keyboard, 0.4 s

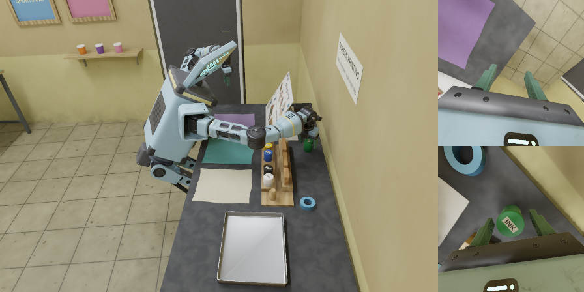R 414 1065 1461, 12 98 13, 74 0 -67, 76. L -22 929 2069, 0 100 0, -26 0 97, 60. Base. Camera 1112, -5 58 81, 100 9 0

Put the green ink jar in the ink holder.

R> x48
